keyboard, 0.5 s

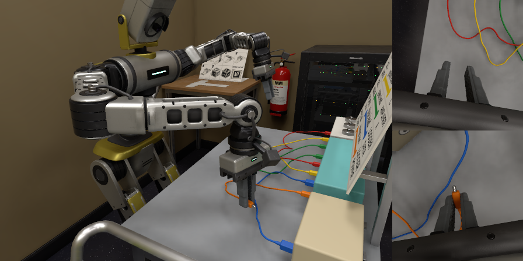R 104 371 510, 6 100 -7, -78 0 -63, 11. L 280 264 1023, 25 96 -14, -51 1 -86, 25. Base. Camera 1292, -1 37 93, 100 3 0

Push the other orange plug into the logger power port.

R> d53 f10 s24 q17 x11
